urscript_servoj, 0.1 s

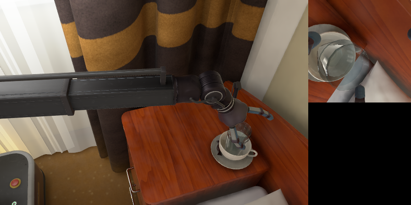R joints 12 235 245 0 -52 60, 1097 -229 699, 60 -13 -79, 20 -93 30, 125, tips 0 -66 147, 68 39 147, -57 34 147. Torso joints 413. Camera 660 -625 1384, 20 64 -75, 96 -29 0
servoj([0.2162, 0.235, 0.245, 0.0061, -0.9105, 1.0428])
rq_move(30)
set_thumb([0.000, -0.066, 0.147])
set_index([0.068, 0.039, 0.147])
set_middle([-0.057, 0.034, 0.147])
set_torso([0.413])

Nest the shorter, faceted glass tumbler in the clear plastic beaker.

servoj([0.2157, 0.226, 0.236, 0.0038, -0.8846, 1.0433])
rq_move(34)
set_thumb([0.000, -0.067, 0.146])
set_index([0.065, 0.037, 0.147])
set_middle([-0.058, 0.034, 0.147])
